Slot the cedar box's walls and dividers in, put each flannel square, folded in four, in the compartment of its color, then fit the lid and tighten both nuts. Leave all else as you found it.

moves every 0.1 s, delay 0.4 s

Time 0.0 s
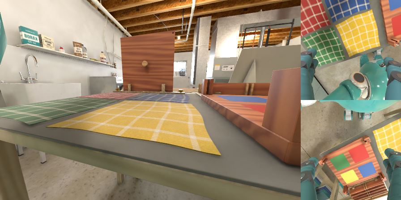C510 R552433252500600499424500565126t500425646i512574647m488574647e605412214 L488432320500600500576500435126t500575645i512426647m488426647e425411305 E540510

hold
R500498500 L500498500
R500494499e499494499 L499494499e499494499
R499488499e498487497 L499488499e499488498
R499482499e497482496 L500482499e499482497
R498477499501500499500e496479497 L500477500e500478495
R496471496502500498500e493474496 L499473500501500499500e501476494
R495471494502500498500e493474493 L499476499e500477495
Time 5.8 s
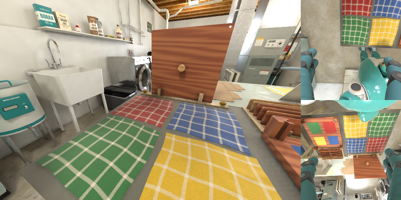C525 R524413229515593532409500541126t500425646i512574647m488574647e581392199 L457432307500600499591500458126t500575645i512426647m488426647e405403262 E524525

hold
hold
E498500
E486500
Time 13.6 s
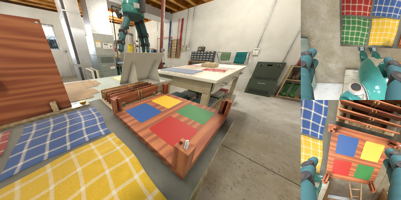C525 R482495361499600500555501584126t500425646i512574647m488574647e550434329 L409433221500600500573500568126t500575645i512426647m488426647e429404155 E458525

R499503509500507500500
R499501505
hold
hold
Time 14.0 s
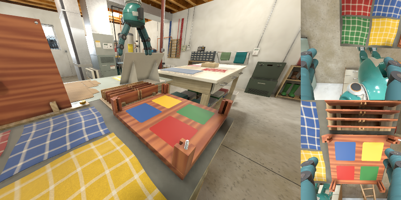C525 R482498368499600500570500571126t500425646i512574647m488574647e545437330 L409433221500600500573500568126t500575645i512426647m488426647e429404155 E458525

R499503501500505500500t500504500i500496500m500496500
R498505502500509500500t500512500i500488500m500488500
R497508503500513500500i500489500m500489500
R497510504500516500500t500510499i500490499m500490499
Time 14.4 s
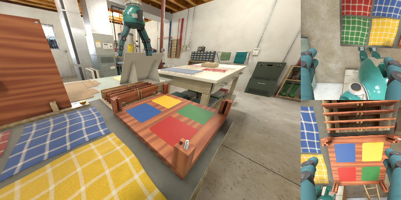C525 R481498369499600500572500569126t500425646i512574647m488574647e545437330 L409433221500600500573500568126t500575645i512426647m488426647e429404155 E458525

R497511504500517500500t500507499i500490499m500490499
R497510504500517500500t500506500i500489500m500489500
R497509505500518500500t500506500i500488500m500488500
R497510505500518500500t500507500i500487500m500487500e492501499
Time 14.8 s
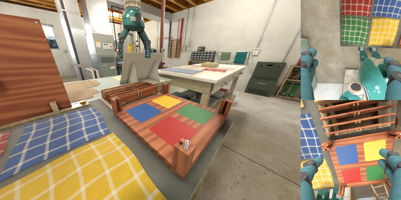C525 R480502371500600500584500554106t500438646i512561647m488561647e543439330 L408433221500600500573500568126t500575645i512426647m488426647e429404155 E458525

R496511504500517500500t500508500i500488500m500488500e492502499
R495510505501517500500t500508500i500488500m500488500
R496509504500517500500t500508500i500488500m500488500
R497509504500518500500t500509500i500488500m500488500
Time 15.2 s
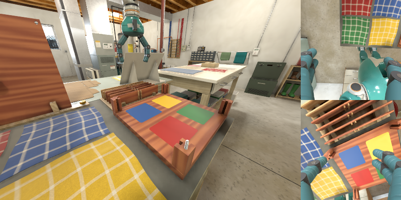C525 R479506373500600500595500530083t500446645i512546647m488546647e540440330 L409433221500600500573500568126t500575645i512426647m488426647e429404155 E458525

R497509504500518500500t500509500i500488500m500488500
R497510504500517500500t500511500i500488500m500488500
R497510504500517500500t500512500i500488500m500488500
R497510504501517500500t500512500i500495500m500495500
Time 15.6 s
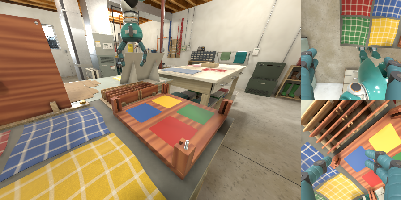C525 R477510375500600500600500504059t500456645i512532647m488532647e536443330 L408433221500600500573500568126t500575645i512426647m488426647e429404155 E458525

R497510504501517500500t500512500i500495500m500495500
R497510505500518500500t500512500
R497513504500517500500t500503499i500496499m500496499
R496517503500517500500t500509496i500491497m500491497
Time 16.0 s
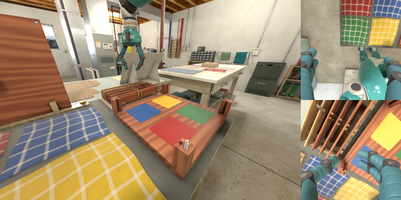C525 R475515376500600501597500477032t500470646i512519647m488519647e533445330 L408433221500600500573500568126t500575645i512426647m488426647e429404155 E458525

R496521503500517500500t500503499i500498499m500498499
R497524503500517500500t500509498i500495499m500495499
R498523503500516500500t500513496i500492497m500492497
R499520503500514500500t500498502i500504502m500504502
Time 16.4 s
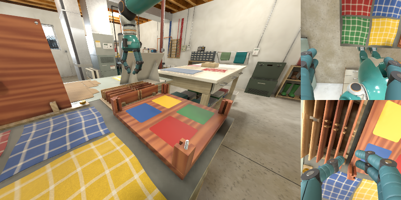C525 R474520378500600501588500452017t500480644i512514646m488514646e530449330 L408433221500600500573500568126t500575645i512426647m488426647e429404155 E458525

R498516502501510500500t500494503
R498512501501507500500
R499505500500504500500
R500502500
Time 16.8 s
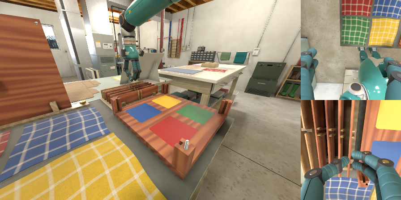C525 R473530379501600500574500432002t500490642i512509644m488509644e527455330 L408433221500600500573500568126t500575645i512426647m488426647e429404155 E458525

Ri500501500m500501500
hold
Rt500502501i500498500m500498500
R500502500t500503499i500496499m500496499
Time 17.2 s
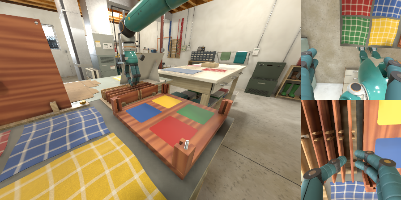C525 R472533380501600501569500427016t500483645i512516647m488516647e526457330 L409433221500600500573500568126t500575645i512426647m488426647e429404155 E458525

R500505500t500502500i500498500m500498500
R500506500
R500505500
R500505500
R500506500
R500506500
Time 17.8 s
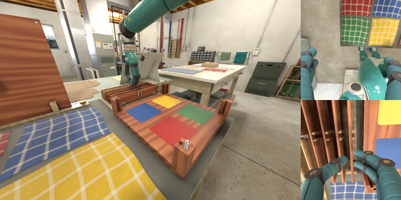C525 R473535380501600500569500428012t500485645i512514647m488514647e525458330 L408433221500600500573500568126t500575645i512426647m488426647e429404155 E458525

R500506500
R500506500
R500506500
R500506500
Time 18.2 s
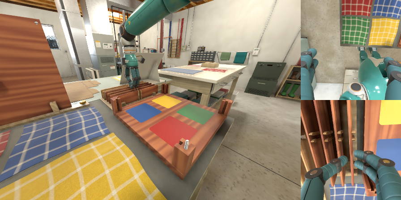C525 R472537380501600501569500428012t500485645i512514647m488514647e525460330 L408433221500600500573500568126t500575645i512426647m488426647e429404155 E458525

R500505500
R500505500
R499505500
R499506500
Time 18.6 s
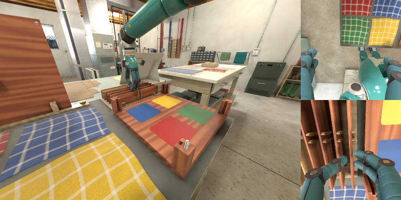C525 R473540380501600500569500428012t500485645i512514647m488514647e525462330 L408433221500600500573500568126t500575645i512426647m488426647e429404155 E458525

R500506500
R501506500
R500506500
R500506500
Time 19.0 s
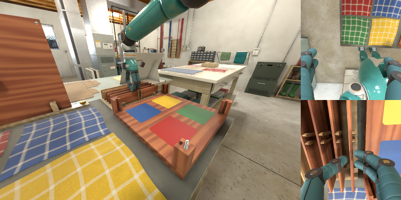C525 R472542380501600501569500428012t500485645i512514647m488514647e524463330 L408433221500600500573500568126t500575645i512426647m488426647e429404155 E458525

R500505500
R500505500
R500504500
hold
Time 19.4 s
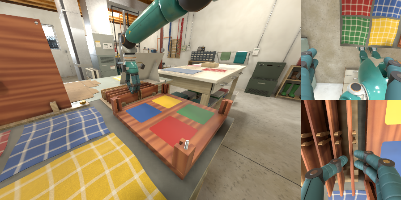C525 R472545380501600501569500428012t500485645i512514647m488514647e524465330 L409433221500600500573500568126t500575645i512426647m488426647e429404155 E458525

hold
R500501500t500503500i500496500m500496500
Rt500505500i500494500m500494500
R500502501i500494500m500494500
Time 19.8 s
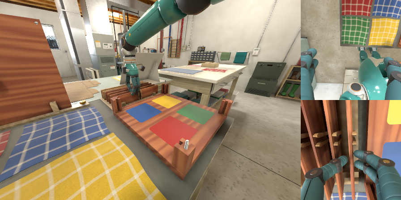C525 R472547380501600501569500428012t500485645i512514647m488514647e524466330 L408433221500600500573500568126t500575645i512426647m488426647e429404155 E458525

Ri500494499m500494499
Rt500505498i500496498m500496498
R500501500t500514493i500489495m500489495
Rt500523487i500483491m500483491
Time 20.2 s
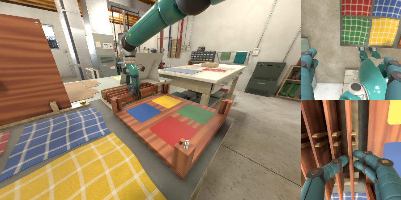C525 R472547380501600501569500428006t500488646i512511647m488511647e523466330 L408433221500600500573500568126t500575645i512426647m488426647e429404155 E458525

Rt500523487i500482491m500482491
Ri500482491m500482491
hold
hold
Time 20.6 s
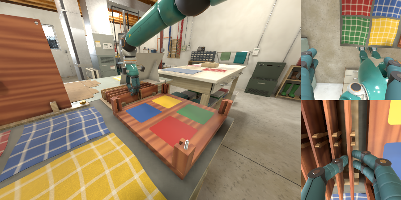C525 R472548380501600501569500428003t500489645i512509647m488509647e523467330 L408433221500600500573500568126t500575645i512426647m488426647e429404155 E458525

R500492500
R499484500
R500475500
R501470498e505477500
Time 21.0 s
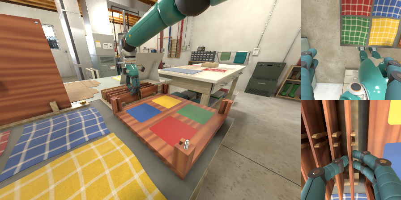C525 R473548380501600500569500428002t500489645i512509646m488509646e523467330 L408433221500600500573500568126t500575645i512426647m488426647e429404155 E458525

R502467498e507474500
R503467497e509476500
R505469496e511478500
R504468496e511479498
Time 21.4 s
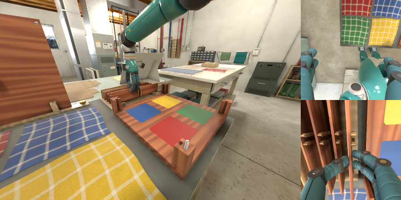C525 R473539380501600501569500428002t500490645i512509646m488509646e525459330 L408433221500600500573500568126t500575645i512426647m488426647e429404155 E458525

R503477496e507485498
R502485497e504490498
R501494499
R500497500
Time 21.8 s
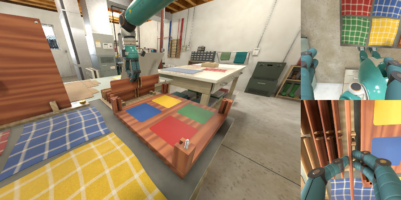C525 R474525378500600501569500428002t500490645i512509646m488509646e530449330 L408433221500600500573500568126t500575645i512426647m488426647e429404155 E458525

hold
hold
R504498498500496500500
R509496496500491500500
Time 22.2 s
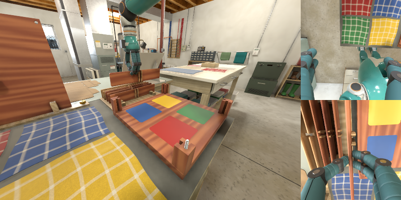C525 R475519377500600501569500427002t500490645i512509646m488509646e531446330 L408433221500600500573500568126t500575645i512426647m488426647e429404155 E458525

R513495493500486500500
R516495491500482500500
R517494490500481500500
R517493490500481500500
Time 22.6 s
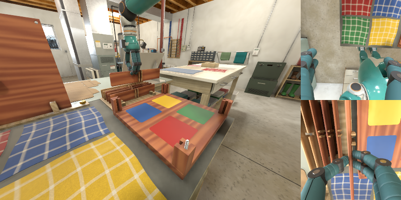C525 R476519377501600501572500431002t500490645i512509646m488509646e534445330 L408433221500600500573500568126t500575645i512426647m488426647e429404155 E458525

R518494491500481500500
R518495491500482500500
R517494491499482500500
R517494491499481500500
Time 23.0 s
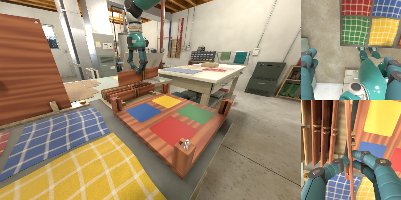C525 R483517373500600501588500452002t500490645i512509646m488509646e544440331 L408433221500600500573500568126t500575645i512426647m488426647e429404155 E458525

R517495490500481500500
R517497490500481500500
R517498490500481500500
R517499491500481499500e518496496
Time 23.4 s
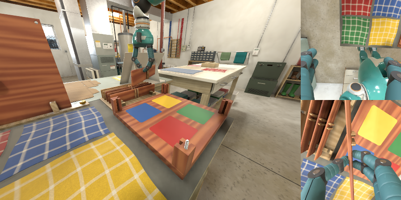C525 R491514369500600501598500479002t500490645i512509646m488509646e554438331 L408433221500600500573500568126t500575645i512426647m488426647e429404155 E458525

R517500490500482499500e518496496
R517500489500482500500e520498496
R517502489499481500500
R516497491500481500500
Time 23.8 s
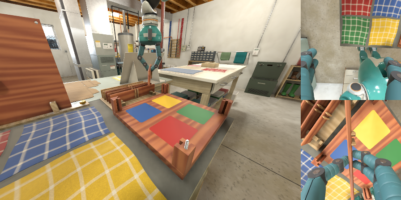C525 R498513365499600501600500508002t500490645i512509646m488509646e564437330 L408433221501600500573500568126t500575645i512426647m488426647e429404155 E458525

R517500490500481500500
R516500490500481500500
R516500489500482500500
R516500489499482500500
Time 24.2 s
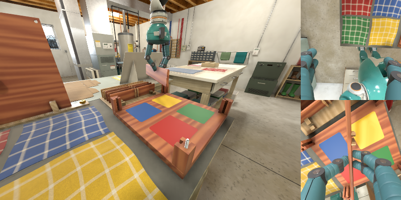C525 R506512360499600501593500536002t500490645i512509646m488509646e572436328 L409432221500600500573500568126t500575645i512426647m488426647e429404155 E458525

R516499489499481500500
R517500489500481500500
R517501490500482500500
R516501490500482500500e516500492
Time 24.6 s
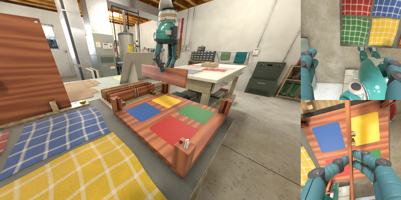C525 R513513355499600501579500561002t500490645i512509646m488509646e581437326 L408433221500600500573500568126t500575645i512426647m488426647e429404155 E458525

R516500490500481500500
R516500489500481500500
R518502487499481499500
R517500488500482500500
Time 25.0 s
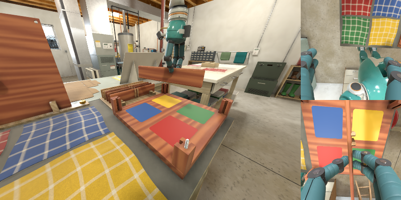C525 R521513351499600500559500581002t500490645i512509646m488509646e589439323 L408433221501600500573500568126t500575645i512426647m488426647e429404155 E458525

R516500487500482500500
R515501486500481500500
R515501486500481500500
R515501486500481500500
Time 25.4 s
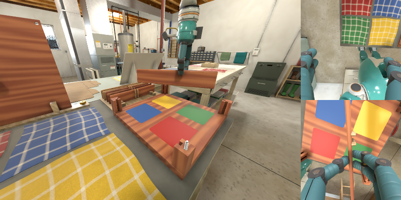C525 R528514346500600500533500594002t500490645i512509646m488509646e597441319 L408434221501600500573500568126t500575645i512426647m488426647e430404155 E458525

R515501486499481500500
R516501487499481500500
R516500487500482500500
R515500487500482500500e516510486
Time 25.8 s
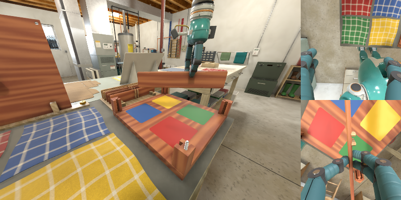C525 R535515340499600500505500600002t500490645i512509646m488509646e605444314 L408433221500600500573500568126t500575645i512426647m488426647e430404155 E458525

R514501487500481500500
R514502486500481500500
R514505486500482500500
R514510486499482500500
